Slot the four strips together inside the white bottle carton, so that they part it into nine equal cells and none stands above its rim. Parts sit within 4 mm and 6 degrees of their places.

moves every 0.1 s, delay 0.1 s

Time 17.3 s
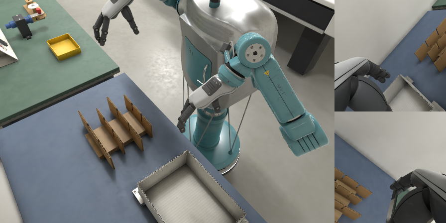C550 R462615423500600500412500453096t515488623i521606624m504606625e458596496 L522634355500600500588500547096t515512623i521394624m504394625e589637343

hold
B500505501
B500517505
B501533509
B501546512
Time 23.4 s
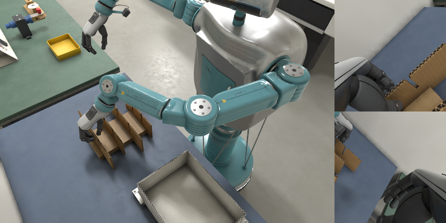C550 R433650454500600500420500440025t515527624i521567625m504567625e469625536 L436685377500600500581500559011t515466624i521441626m505440625e523639361

Lt500495500i500506500m500504500
Li500506500m500505500
Lt500499500i500503500m500505500
Lt500501499i500500499m500505500
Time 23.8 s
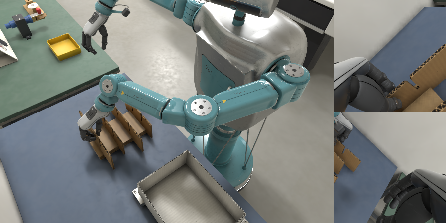C550 R434650454500600500420500440025t515527624i521567625m504567625e469625536 L436685377500600500581500559004t515463625i521445626m505445625e523639361

Lt500495499i500504499m500500499
Lt501490497i500506498m500500499
Lt501486496i499509497m500501499
Lm500503499
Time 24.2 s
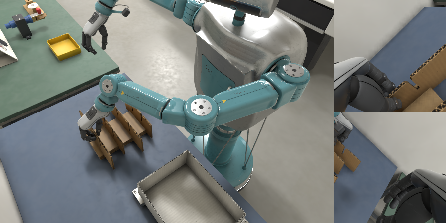C550 R433650454500600500420500440025t515527624i521567625m504567625e469625536 L436685377500600500581500559002t515462624i521446626m504445625e523639361

hold
L500499500
L501494500
L501487500
L500477500
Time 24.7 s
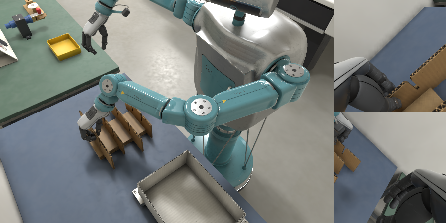C550 R433650454500600500420500440025t515527624i521567625m504567625e469625536 L436683377500600500581500559002t515462625i521446626m504445625e523637360

L499469499e499481501
L499461499e501471501
L502455498e503467500
L509453493e506471493
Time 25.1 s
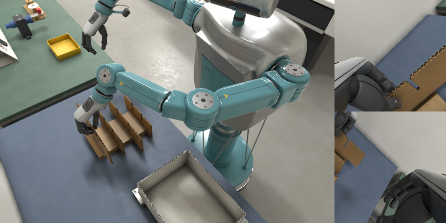C550 R433650454500600500420500440025t515527624i521567625m504567625e469625536 L436670376500600500581500559002t515462624i521446626m504445625e523627361

L517457484e513477481
L527472474500500500500e520486466
L535487466499500500500e529493455
L541497463e533504452
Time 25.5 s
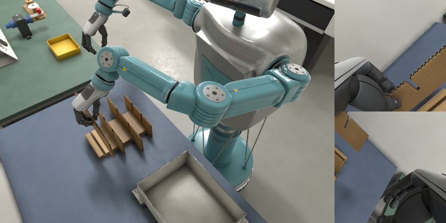C550 R433650454500600500420500440025t515527624i521567625m504567625e469625536 L444655369499600499581501559002t515462624i521446626m504445625e531620348

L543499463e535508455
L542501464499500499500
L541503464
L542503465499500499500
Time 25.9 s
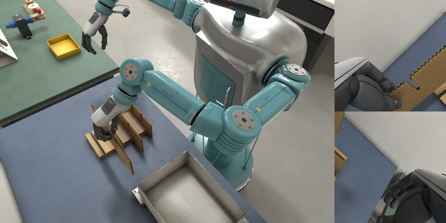C550 R433650454500600500420500440025t515527624i521567625m504567625e469625536 L460654355499600498581502559002t515462624i521446626m504445625e542623334

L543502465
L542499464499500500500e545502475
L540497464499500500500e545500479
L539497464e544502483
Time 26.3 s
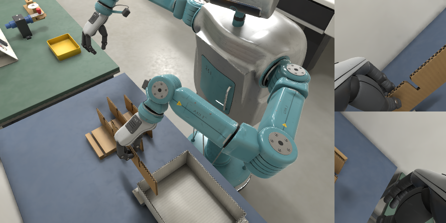C550 R433650454500600500420500440025t515527624i521567625m504567625e469625536 L479655338499600496581504559002t515462624i521446626m504445625e565625319

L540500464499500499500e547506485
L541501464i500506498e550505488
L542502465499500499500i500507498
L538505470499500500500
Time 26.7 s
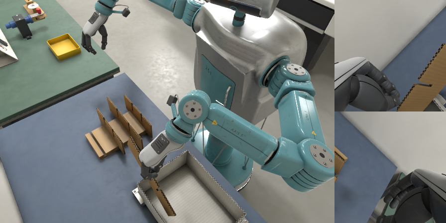C550 R434650454500600500420500440025t515527624i521567625m504567625e469625536 L496655323499600495581504559000t515457623i521448625m504447624e585627314

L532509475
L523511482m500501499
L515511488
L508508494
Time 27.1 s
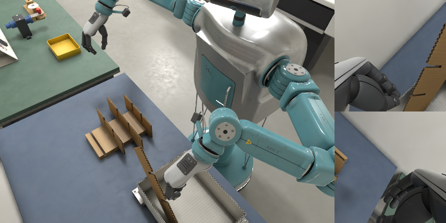C550 R434650454500600500420500440025t515527624i521567625m504567625e469625536 L508658314499600494581505559000t515458623i521449625m504448624e598630314

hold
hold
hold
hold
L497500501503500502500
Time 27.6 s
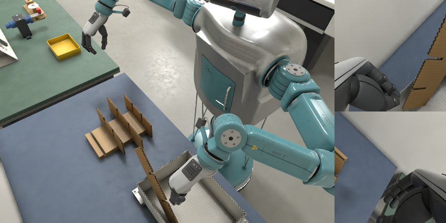C550 R433650454500600500420500440025t515527624i521567625m504567625e469625536 L509660313499600494581505559000t515458623i521449625m504448624e599631314

L494501502507501505500t501495498i500504498m500499500
L492502502511502508500t501503500i500497499m500495501
L491502502514502510500t500505501i500495500m500496502
L490502501516502511500t500510501i500489500m500491501
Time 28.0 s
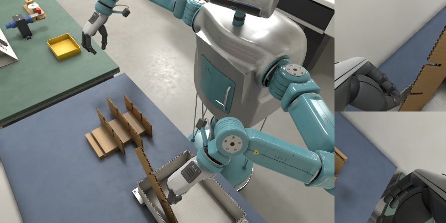C550 R433650454500600500420500440025t515527624i521567625m504567625e469625536 L507660314493600503581504558000t515458623i521448625m504446624e601632314

L489502501516502511500t500505501i500495501m500497501
L489502502516502511500t500508500i500492500m500493500
L489503503516503511500t500503500i500498500m500498500
L489507505516503511500t500508500i500493500m500493500
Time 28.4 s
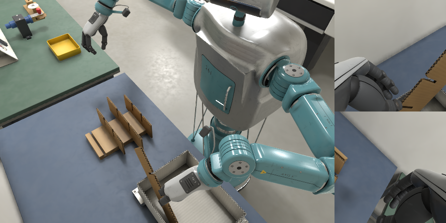C550 R433650454500600500420500440025t515527624i521567625m504567625e469625536 L502661315478594526582504557012t515467624i521440625m504439625e604634314

L488511506515502510500t500502500i500498500m500498500
L488517509510501507500t500503500i500497500m500497500
L488522512t500499500i500501500m500501500e495504499
Re500498500 L490522512
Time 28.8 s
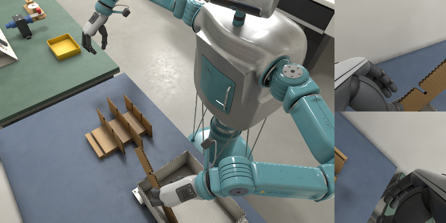C550 R434650454500600500420500440025t515527624i521567625m504567625e469625536 L496666319467583545584504554023t515472624i521435625m504434625e604638314

L492517510i500501500
L496510506
hold
hold
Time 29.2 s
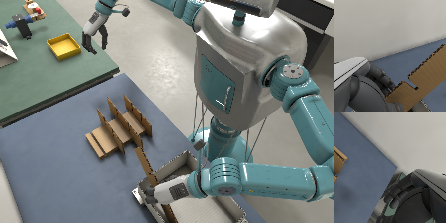C550 R434650454500600500420500440025t515527624i521567625m504567625e470625536 L493672323467583545584504554021t515471624i521436625m504435625e603638314

Lt500498500i500503500m500503500
Lt500496500i500505500m500505500
Lt500496500i500505500m500505500
Lt500496500i500505500m500505500
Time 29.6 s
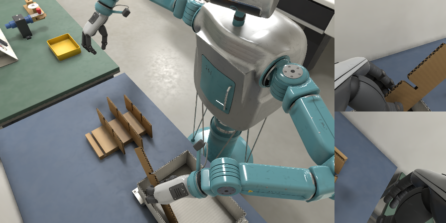C550 R434650454500600500420500440025t515527624i521567625m504567625e470625536 L493672323467583545584504554015t515468624i521439625m504439625e603638314

Lt500496500i500505500m500505500
Lt500496500i500505500m500505500
Lt500496500i500506500m500505500
Lt500496500i500506500m500505500
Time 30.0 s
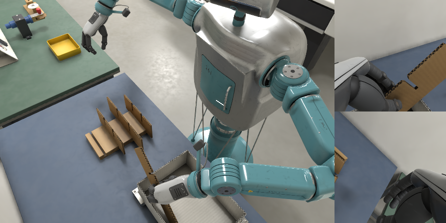C550 R433650454500600500420500440025t515527624i521567625m504567625e470625536 L493672323467583545584504554005t515464624i521445626m504445626e603638314

Lt500497499i500502499m500501499
Lt501492497i499504497m500501498
Lt501488496i499505497m500502498
Lt501489496
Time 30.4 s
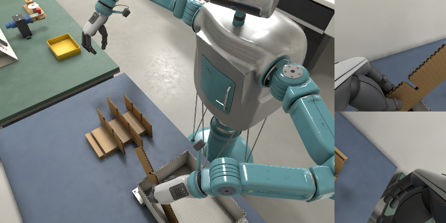C550 R433650454500600500420500440025t515527624i521567625m504567625e470625536 L493672323467583545584504555003t515464624i521447626m504446625e603638314

Lt501489497i499507497m500505499
hold
Lm500505498
hold
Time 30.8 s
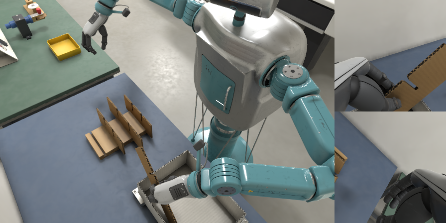C550 R433650454500600500420500440025t515527624i521567625m504567625e470625536 L493672323467583545584504554002t515463624i520446625m504446626e603638314

L501496500
L501490500
L502483500498499499500
L505479499495499496500
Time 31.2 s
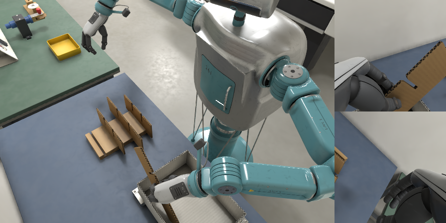C550 R433650454500600500420500440025t515527624i521567625m504567625e470625536 L494669323467583544584504555002t515463624i520446625m504446625e603637314

L508480497491499493500
L509484496488498491500
L509488495486497490500
L510489495485498489500
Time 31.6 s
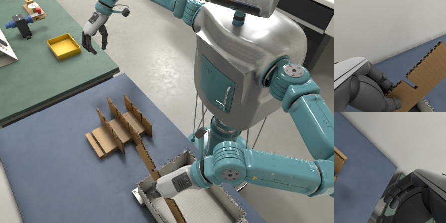C550 R433650454500600500420500440025t515527624i521567625m504567625e470625536 L497662321475592531582503556002t515463624i520446625m504446625e601634314

L511489494485498488500
L512491494485497488500
L513494494486497489500
L515499493486498489500
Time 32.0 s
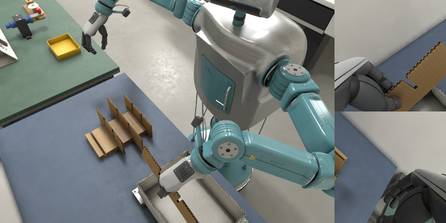C550 R433650454500600500420500440025t515527624i521567625m504567625e470625536 L503658318490599510581502559002t515463624i520446625m504446625e597630314

L515504493488498491500
L513508494492498494500
L510508495495499496500
hold
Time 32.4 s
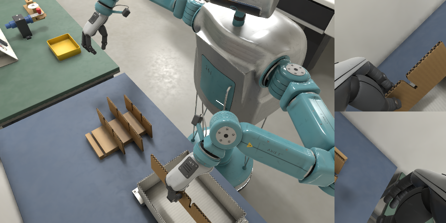C550 R433650454500600500420500440025t515527624i521567625m504567625e470625536 L508660314500600496579503561002t515463624i520446625m504446625e597630314

hold
hold
hold
hold
L498501499500502498500
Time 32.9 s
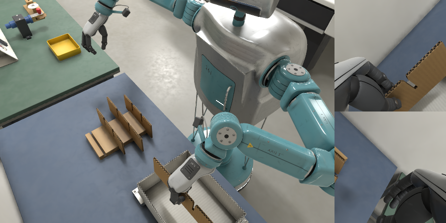C550 R433650454500600500420500440025t515527624i521567625m504567625e470625536 L510661314502600494579502561002t515463624i520446625m504446625e598630314

L497502498499504497500
L497505498
L499508499
L500509500
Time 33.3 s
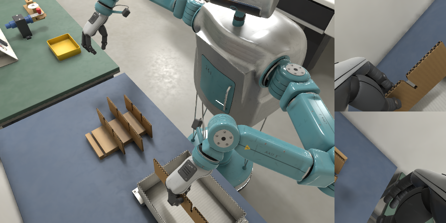C550 R433650454500600500420500440025t515527624i521567625m504567625e470625536 L509663313504600493582501558002t515463624i520446625m504446625e597631314

L500508500
L498506502
L497505503
L498508502
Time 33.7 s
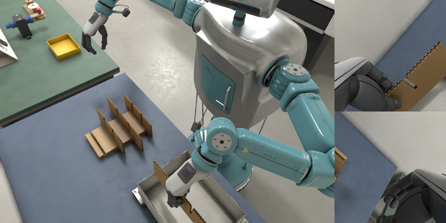C550 R433650454500600500420500440025t515527624i521567625m504567625e470625536 L508665314504600493582501558002t515463624i520446625m504446625e597631314

L500511500501500501500
L502514498502500501500
L502516497502500502500
L501519498502500502500
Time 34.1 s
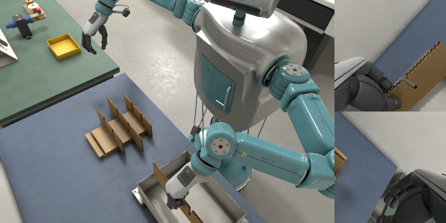C550 R433650454500600500420500440025t515527624i521567625m504567625e470625536 L508671313503600495582501558002t515463624i520446625m504446625e598634314

L501521499
L501522500501500501500
L501522500
L500519500
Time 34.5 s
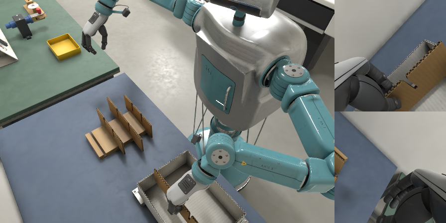C550 R433650454500600500420500440025t515527624i521567625m504567625e470625536 L509679313501600496582501558002t515463624i520446625m504446625e600636314

L500515500
L499510500e500499500
L500506500t500489496
hold
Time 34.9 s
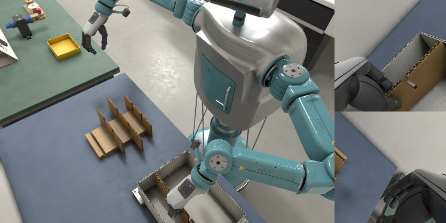C550 R433650454500600500420500440025t515527624i521567625m504567625e470624536 L508685313501600496582501558002t515463624i520446625m504446625e600637314

L500501500
hold
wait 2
L501502501
L502505502499501500500
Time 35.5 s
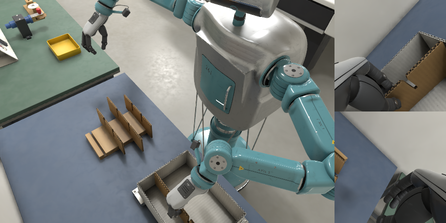C550 R433650454500600500420500440025t515527624i521567625m504567625e470624536 L508685313501600496582501558002t514463624i520446625m504446625e600637314

L502505501
L501504500499500500500t500492497i500505498m500503498
L500503500t500497499i500502499m500501499
L499502500t500501500i500499500m500499500
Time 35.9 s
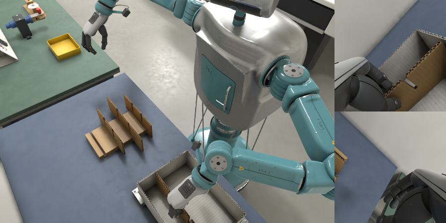C550 R433650454500600500420500440025t515527624i521567625m504567625e470624536 L509687313501600495582502557002t514463624i521446625m504446625e601638314

L499502500t500501500i500499500m500499500
L499501500t500502500i500498500m500498500
L499492500t500502500i500497500m500497500
L499481499t500505500i500493500m500493500
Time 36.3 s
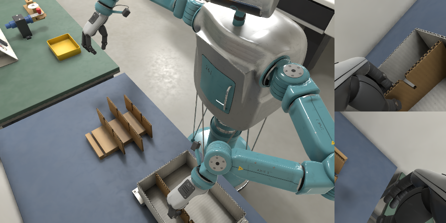C550 R433650454500600500420500440025t515527624i521567625m504567625e470624536 L509687314501600495582502557006t514465624i521444625m504444625e600638314

L500467500t501510500i500489500m500489500
L500457502t501507500
L496453508
L490456516
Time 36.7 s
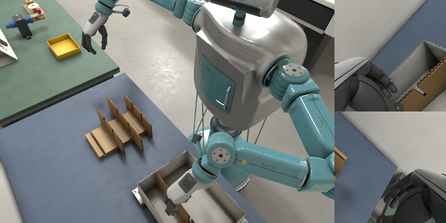C550 R434650454500600500420500440025t515527624i521567625m504567625e470624536 L509673314501600495582502558025t515473624i521434625m504434625e599633314

L482471528501500500500e472487499
L477487539e463489501
L473497546
L470500548501499500500
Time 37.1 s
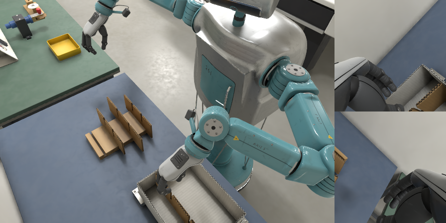C550 R433650454500600500420500440025t515527624i521567625m504567625e469625536 L501662327501600496582502558026t515474624i521433625m504433625e584629314

L470502548
L472504547
L473505547501500500500e453496517
L472505547e454495520
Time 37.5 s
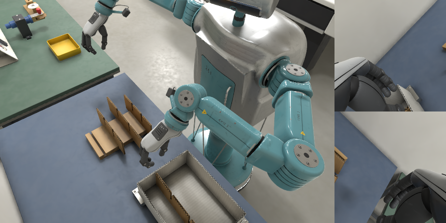C550 R433650454500600500420500440025t515527624i521567625m504567625e469625536 L490663344501600497581501558026t515474624i521433625m504433625e569629318

L470503546501500501500e455495524
L470502545
L470501546501499501500
L471501548
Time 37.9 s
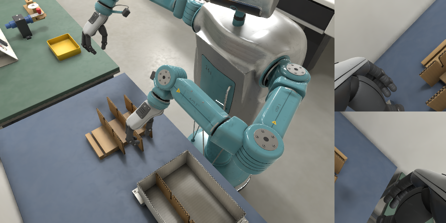C550 R433650454500600500420500440025t515527624i521567625m504567625e470624536 L478664364501600498581501559026t515474624i521433625m504433625e550627327

L471502547501500500500
L472504545501500500500e467498537
L475510540501500501500e473501534
L480515533501500501500e479505529
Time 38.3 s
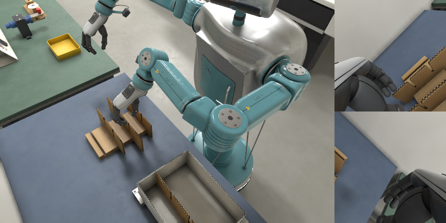C550 R433650454500600500420500440025t515527624i521567625m504567625e469625536 L465666386501600499580500559026t515474624i521433625m504433625e531626347

L486517522
L492514513
L497508505
hold
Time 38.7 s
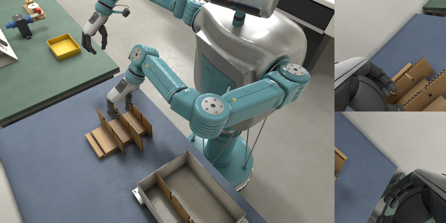C550 R433650454500600500420500440025t515527624i521567625m504567625e469625536 L460672394501600500580500559026t515474624i521433625m504433625e527629352

hold
L500500500
hold
hold
L500507500t500499500i501501500
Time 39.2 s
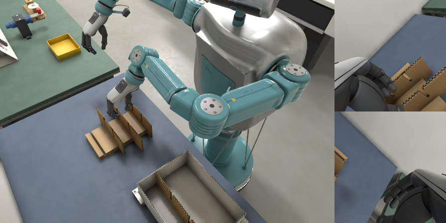C550 R433650454500600500420500440025t515527624i521567625m504567625e470625536 L460672394500600500580500559026t515474624i521433625m504433625e527629352

L500515501t500497500i501503500m500503500
L500523501m500501500
L500526501i500502500m500502500
L500524501t500498500i500502500
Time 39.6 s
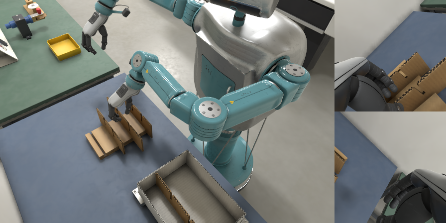C550 R433650454500600500420500440025t515527624i521567625m504567625e470625536 L460681394500600500580500559021t515471624i521436625m504434625e527634352

L500518502t501494499i499504499m500503499
L500510502t500499500i500501500m500501500
Li500499500
hold
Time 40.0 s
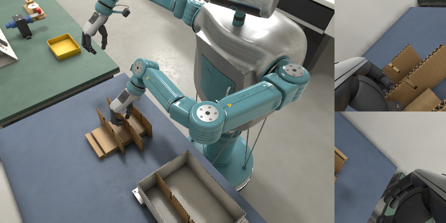C550 R433650454500600500420500440025t515527624i521567625m504567625e470625536 L460686395500600500580500559018t515469624i521437625m504436625e527637353

Lt500499500i500502500m500502500
Lt500496500i500504500m500505500
Li500505500
Lt500496500i500505500m500505500
Lt500497500i500505500m500505500
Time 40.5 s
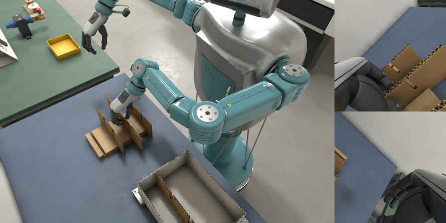C550 R433650454500600500420500440025t515527624i521567625m504567625e470625536 L460686395500600500580500559010t515466624i521441625m504440625e527637353

Lt500497500i500505500m500505500
Lt500497500i500505500m500505500
Lt500501500i500503500
Lt500496499i500502499m501501499
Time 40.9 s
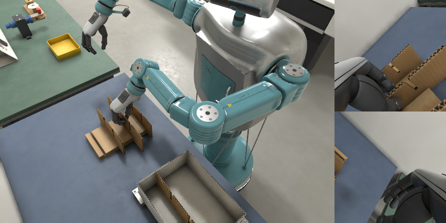C550 R433650454500600500420500440025t515527624i521567625m504567625e470625536 L460686395500600500580500559004t516464624i521445626m504445626e527637353

Lt500491497i499504498m501501498
Lt501488496i499505497m500501498
Lm500502499
Li500507498m500504499
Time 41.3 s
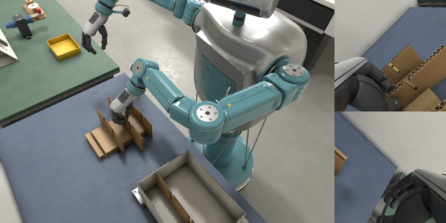C550 R433650454500600500420500440025t515527624i521567625m504567625e470625536 L460686395500600500580500559002t515463624i521446625m504445625e527637353

Li500507498
hold
hold
L500493499
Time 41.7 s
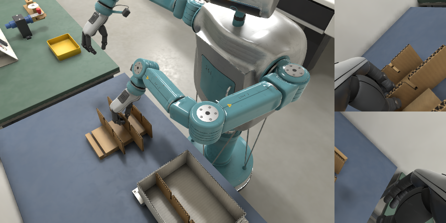C550 R433650454500600500420500440025t515527624i521567625m504567625e470625536 L460686395500600500580500559002t516462624i521446626m504446625e527637353

L500486499
L500477499e500484500
L501470500
L501460499
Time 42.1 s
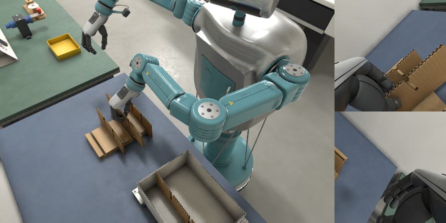C550 R433650454500600500420500440025t515527624i521567625m504567625e470625536 L460677395500600500580500559002t516462624i522446626m504446625e527632353

L502454498
L507453491
L515458484e513475485
L525474473499500500500e523474473
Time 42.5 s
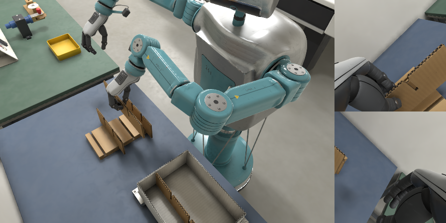C550 R433650454500600500420500440025t515527624i521567625m504567625e470625536 L463658391500600500580500559002t516462624i522446626m504446625e529622350

R501500498 L532489465e530483465
R502501491 L535497460499500500500e534496461
R503504482 L535499458e536502463
R506507466 L535500459498500499500e538502466
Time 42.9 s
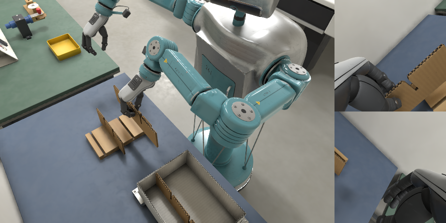C550 R434651450500600500420500440025t515527624i521567625m504567625e468624534 L477655375499600499581502559002t516462624i522446626m504446625e543618334

R509509453 L536500461
R511512447 L535501460
R511513447 L533502459499500499500
R511514448 L533500460
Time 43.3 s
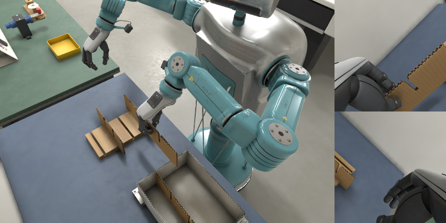C550 R438655432501600500420500440025t515527624i521567625m504567625e461622521 L489655361499600497581502559002t516462624i522446626m504446625e556620324

R511515449e489495452 L534499461499500500500
R512515449 L534499461499500500500
R513513449 L535500460498500500500
R514512448 L535500460
